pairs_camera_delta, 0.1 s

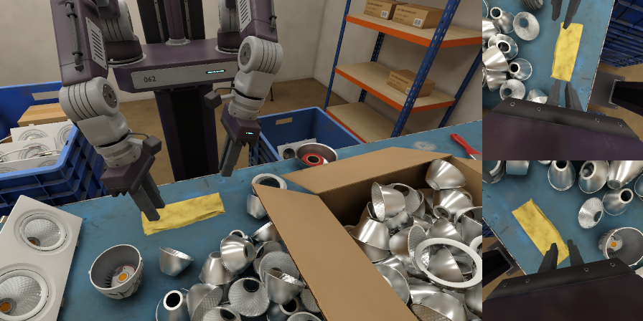R -190 109 569, 21 79 57, -7 60 -80, 24. L -37 19 615, -28 81 51, -32 -58 75, 14. Camera 512, -1 -78 -63

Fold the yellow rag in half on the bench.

R: position x=+19 y=-4 z=+4 rotation rx=+0.1 ry=+7.7 rz=+5.6 | L: position x=+15 y=-23 z=+5 rotation rx=-0.2 ry=-0.9 rz=+1.9
